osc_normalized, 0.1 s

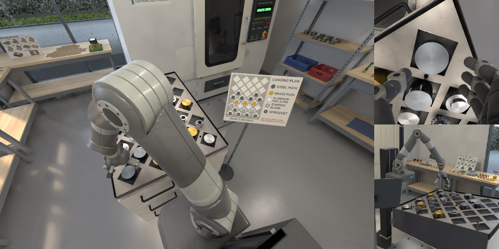R 469 268 86, 13 0 -99, 50 86 7, 96, tips 0 -60 176, 30 59 178, 0 59 178, -30 58 178. Base. Head -27 48. Camera 10 121 798, 60 -31 -74, -45 -89 0

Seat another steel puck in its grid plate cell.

[-0.045, 0.004, -0.030, 0.000, 0.000, 0.000, -0.27, 0.000, 0.000, 0.000, 0.000, 0.000, 0.000, 0.000, 0.000, 0.000, 0.000, 0.000, 0.000, 0.000, 0.000, 0.000, 0.000, 0.000]
